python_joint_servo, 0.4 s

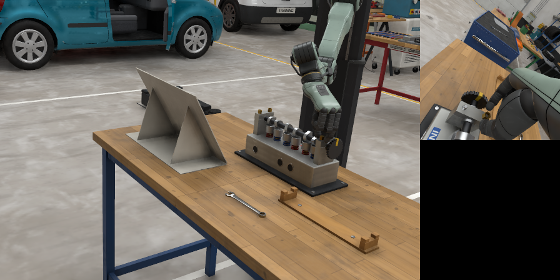R joints 10 46 69 26 -88 -43, 798 -26 1043, 1 -1 -100, 78 62 0, 9, tips 19 36 148, 21 76 150, 8 52 90, -13 49 79. Torso joints 703. Base. Camera 2314 -58 1549, -92 -20 -35, -23 97 7
arm.servo_j([0.180, 0.800, 1.209, 0.461, -1.545, -0.754])
arm.gripper.move(0.009)
arm.move_thumb(0.019, 0.036, 0.148)
arm.move_index(0.021, 0.076, 0.150)
arm.move_middle(0.008, 0.052, 0.090)
arm.move_ring(-0.013, 0.049, 0.079)
torso.move(0.703)
base.move(0.000, 0.000, 0.000)

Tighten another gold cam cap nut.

arm.servo_j([0.211, 0.983, 0.838, 0.631, -1.639, -1.247])
arm.move_thumb(0.019, 0.036, 0.149)
arm.move_middle(0.008, 0.052, 0.089)
